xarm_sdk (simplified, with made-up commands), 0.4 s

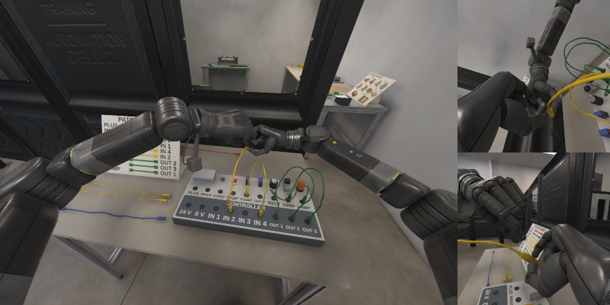R 525 -59 1081, -24 80 -55, 58 57 58, 2, tips 17 33 107, 19 56 109, 7 45 63, -10 43 56, -22 42 51. L 497 -49 1130, 55 -33 -76, 1 92 -40, 11, tips 15 -28 124, 15 -66 125, 6 -43 74, -10 -40 66, -22 -39 60. Base. Head 0 34. Camera 107 -1 1385, 79 0 -61, 0 -100 0
right.set_servo_cartesian([524.9, -58.8, 1081.1, 133.6, -37.0, 166.9])
right.set_gripper_position(14)
right.move_thumb(17.3, 33.5, 107.4)
right.move_index(18.6, 55.6, 108.6)
right.move_middle(6.6, 44.5, 63.2)
right.move_ring(-10.3, 43.2, 55.9)
right.move_little(-22.1, 41.5, 50.9)
left.set_servo_cartesian([497.3, -49.2, 1130.2, -152.7, 30.7, -165.7])
left.set_gripper_position(102)
left.move_thumb(15.3, -28.2, 123.9)
left.move_index(15.2, -66.0, 125.0)
left.move_middle(6.5, -43.3, 73.8)
left.move_ring(-9.8, -40.2, 65.9)
left.move_little(-21.6, -39.3, 59.8)
base.move(0.0, 0.0, 0.0)
head.move(-0.1, 34.5)

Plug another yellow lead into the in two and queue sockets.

right.set_servo_cartesian([524.4, -59.6, 1080.5, 133.9, -37.0, 166.7])
right.set_gripper_position(0)
right.move_thumb(19.1, 50.4, 96.5)
right.move_index(21.8, 40.6, 98.9)
right.move_middle(6.6, 44.4, 63.6)
right.move_ring(-10.4, 43.5, 55.6)
right.move_little(-21.7, 41.5, 50.8)
left.set_servo_cartesian([499.3, -48.6, 1119.7, -150.5, 30.1, -167.4])
left.set_gripper_position(105)
left.move_thumb(15.3, -29.7, 123.4)
left.move_index(15.2, -64.5, 124.5)
left.move_middle(6.4, -43.5, 73.5)
left.move_ring(-9.8, -40.2, 66.1)
left.move_little(-21.4, -39.3, 59.9)
base.move(0.1, 0.0, 0.0)
head.move(-0.2, 34.5)
